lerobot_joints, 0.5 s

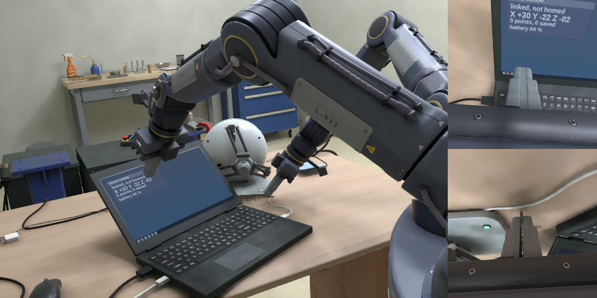R joints 61 46 22 93 27 13 86, 508 -474 781, 60 15 -79, -23 97 1, 2. L joints -28 65 5 54 -36 39 22, 681 -131 961, 52 -24 -82, -42 -91 0, 0. Torso joints 505. Camera 184 670 1262, 35 -89 -27, -94 -34 -8
{"right_j1.pos": 60.8, "right_j2.pos": 46.2, "right_j3.pos": 22.1, "right_j4.pos": 93.1, "right_j5.pos": 26.9, "right_j6.pos": 13.0, "right_j7.pos": 85.6, "right_grip.pos": 2, "left_j1.pos": -28.1, "left_j2.pos": 65.5, "left_j3.pos": 4.5, "left_j4.pos": 53.8, "left_j5.pos": -35.5, "left_j6.pos": 39.0, "left_j7.pos": 22.2, "left_grip.pos": 0, "t1.pos": 504.9}

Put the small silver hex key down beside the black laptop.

{"right_j1.pos": 57.0, "right_j2.pos": 48.9, "right_j3.pos": 21.5, "right_j4.pos": 93.1, "right_j5.pos": 29.0, "right_j6.pos": 6.5, "right_j7.pos": 87.9, "right_grip.pos": 14, "left_j1.pos": -28.1, "left_j2.pos": 65.4, "left_j3.pos": 4.5, "left_j4.pos": 53.8, "left_j5.pos": -35.5, "left_j6.pos": 39.0, "left_j7.pos": 22.3, "left_grip.pos": 0, "t1.pos": 504.9}
